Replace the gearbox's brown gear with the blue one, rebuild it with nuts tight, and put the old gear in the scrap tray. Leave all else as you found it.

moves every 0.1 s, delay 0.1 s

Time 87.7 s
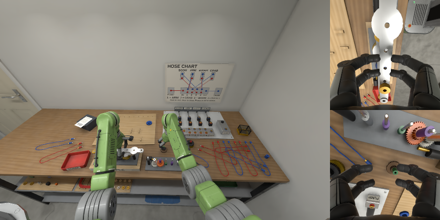C540 R508677366499600501403500477047t519468630i518531631m482531630r482469630e532629293 L435656345500600500497500400017t519518629i518484630m482484630r482517630e446620273

R547484480 Li497521488m497521487r497479488
R547484481 Li497521488m497521487r497479488
R547484481 Li497521488m497521487r497479488
R547484480 Li497521488m497521487r497479488
R548484480 Li496521488m497521487r497479488
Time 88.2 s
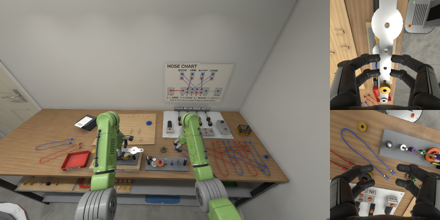C540 R533668356499600501403499477046t518469631i518531631m482531630r482469630e543631283 L435656345500600500497500400017t519518629i518484630m482484630r482517630e446620273

R548483480 Li496521488m497521487r497479488
R547484480 Li496521488m497521487r497479488
R544485481 Li496521488m497521487r497479488
R541486482 Li496521488m497521487r497479488
R531489486 Li496521488m497521487r497479488
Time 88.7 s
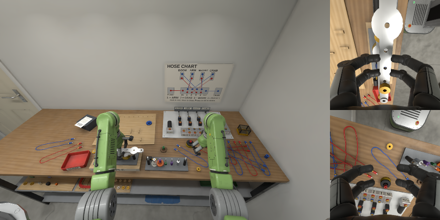C540 R558659346499600501403499477046t518469631i518531631m482531630r482469630e552625274 L435656345500600500497500400017t519518629i518484630m482484630r482517630e445620273

R519493491 Li496521488m497521487r497479488
R509497496 Li496521488m497521487r497479488
Li496521488m497521487r497479488
Li496521488m497521487r497479488
Li496521488m497521487r497479488
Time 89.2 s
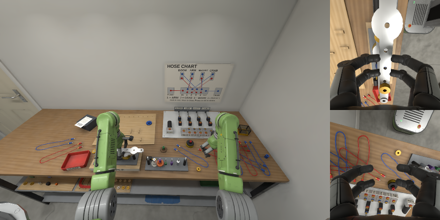C540 R568656342500600500403500477046t518469631i518531631m482531630r482469630e554621271 L435656345500600500497500400017t519518629i518484630m482484630r482517630e445620273

R500499498 Li496521488m497521487r496479488
Li496521488m497521487r496479488
Li496521488m497521487r496479488
L501499498i496521488m497521487r496479488
Li496521488m497521487r496479488
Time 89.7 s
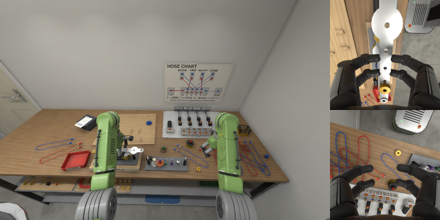C540 R568656342500600500403500477046t518469631i518531631m482531630r482469630e554621271 L435656345500600500497500400017t519518629i518484630m482484630r482517630e445620273

Li496521488m497521487r496479488
R500499499 Li496521488m497521487r496479488
Li496521488m497521487r496479488
Li496521488m497521487r496479488 B500500502
Li496521488m497521487r496479488 B501500506
Li496521488m497521487r496479488 B502500513
Li496521488m497521487r496479488 B502499521
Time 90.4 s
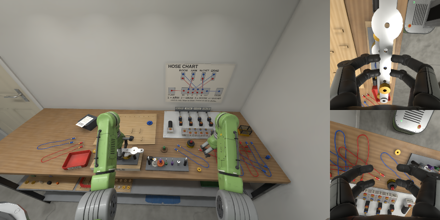C540 R567656342500600500403500477046t518469631i518531631m482531630r482469630e554621271 L435656345500600500497500400017t519518629i518484630m482484630r482517630e446620274

Li496521488m497521487r496479488 B502499528
Li496521488m497521487r496479488 B503499535
Li496521488m497521487r496479488 B504499541
Li496521488m497521487r496479488 B505498548
Li496521488m496521487r496479488 B505498553
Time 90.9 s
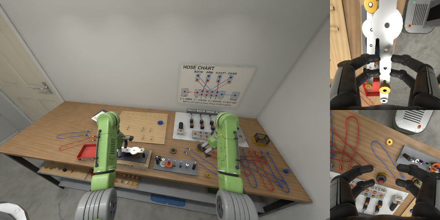C540 R567656342500600500403500477046t518469631i518531631m482531630r482469630e555621270 L435656345500600500497500400017t519518629i518484630m482484630r482517630e446620274

Li496521488m496521487r496479488 B506499559
Li496521488m496521487r496479488 B506499563
Li496521488m496521487r496479488 B507498567
Li496521488m496521487r496479488 B507498571
Li496521488m496521487r496479488 B507498576
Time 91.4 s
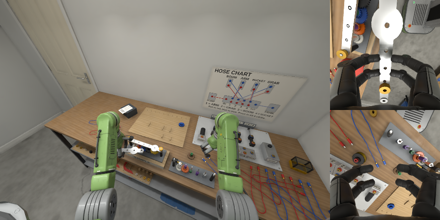C540 R568656342500600500403500477046t518469631i518531631m482531630r482469630e556621269 L435656345500600500497500400017t519518629i518484630m482484630r482517630e447620274

Li496521488m496521487r496479488 B508498579
Li496521488m496521487r496479488 B508498580
Li496521488m496521487r496479488 B508498581
Li496521488m496521487r496479488 B508498583
Li496521488m496521487r496479488 B508498584
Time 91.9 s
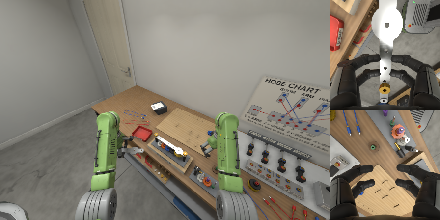C540 R567656342500600500403500477046t518469631i518531631m482531630r482469630e556621269 L435656345500600500497500400017t519518629i518484630m482484630r482517630e447620274

Li496521488m496521487r496479488 B508498582
Li496521488m496521487r496479488 B508498581
Li496521488m496521487r496479488 B508498580
Li496521488m496521487r496479488 B508498578
Li496521488m496521487r496479488 B507498575
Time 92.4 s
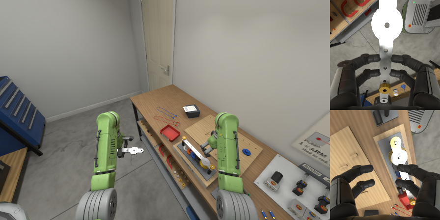C540 R567656342500600500403500477046t518469631i518531631m482531630r482469630e556621269 L435656345500600500497500400017t519518629i518484630m482484630r482517630e447620274

Li496521488m496521487r496479488 B507498572
Li496521488m496521487r496479488 B507498568
Li496521488m496521487r496479488 B506498564
Li496521488m496521487r496479488 B505499559
Li496521488m496521487r496479488 B505499554
